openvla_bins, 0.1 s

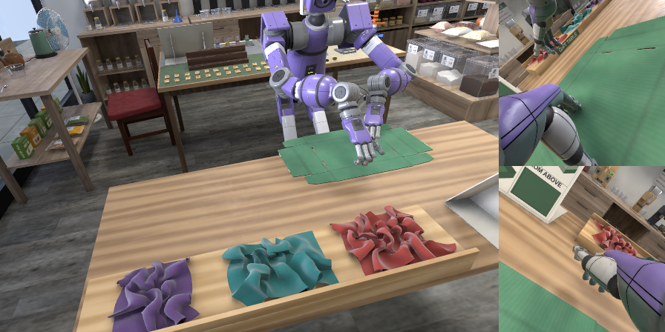R 370 -28 1027, 8 82 57, 21 55 -81, 0, tips 64 96 79, 23 81 105, 5 85 112, -14 78 106. L 478 -109 1228, 7 83 55, 31 -55 78, 96, tips 15 12 123, 21 -104 125, 4 -107 125, -13 -107 122. Base. Camera 658, -7 -82 -57

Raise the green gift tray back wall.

128 131 130 128 128 128 0 128 128 128 128 128 128 128 128 128 128 128 128 128 128 128 128 128 128 255 128 128 128 128 128 128 128 128 128 128 128 128 128 128 128
